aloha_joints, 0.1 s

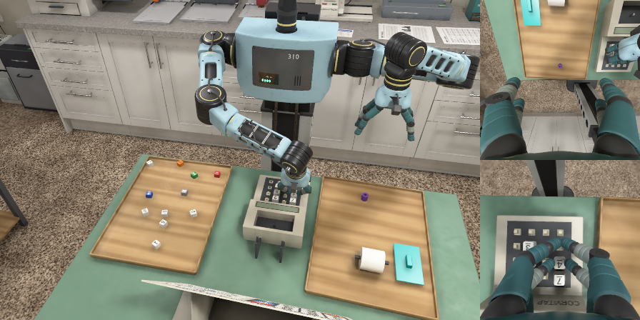R joints 80 -7 -94 61 105 -93 -25, 378 94 61, -42 -2 -91, -4 100 0, 0, tips 19 -4 131, 19 9 131, -19 14 130, -19 -16 131. L joints 100 77 -68 121 -71 116 -41, 357 314 300, 0 0 -100, 0 -100 0, 112, tips 19 66 131, 19 -66 131, -19 -66 131, -19 66 131. Torso joints 728. Base. Camera 1225 159 909, -73 -20 -66, -24 97 -4
[1.745, 1.340, -1.189, 2.104, -1.232, 2.016, -0.723, 1.00, 0.019, 0.066, 0.131, 0.019, -0.066, 0.131, -0.019, -0.066, 0.131, -0.019, 0.066, 0.131, 1.393, -0.127, -1.649, 1.059, 1.836, -1.616, -0.428, 0.00, 0.019, -0.004, 0.131, 0.019, 0.009, 0.131, -0.019, 0.014, 0.130, -0.019, -0.016, 0.131, 0.728, 0.000, 0.000, 0.000]

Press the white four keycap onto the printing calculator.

[1.746, 1.339, -1.188, 2.101, -1.231, 2.017, -0.723, 1.00, 0.019, 0.066, 0.131, 0.019, -0.066, 0.131, -0.019, -0.066, 0.131, -0.019, 0.066, 0.131, 1.397, -0.129, -1.649, 1.056, 1.841, -1.618, -0.429, 0.00, 0.019, -0.002, 0.130, 0.019, 0.004, 0.130, -0.019, 0.012, 0.130, -0.019, -0.013, 0.130, 0.728, 0.000, 0.000, 0.000]
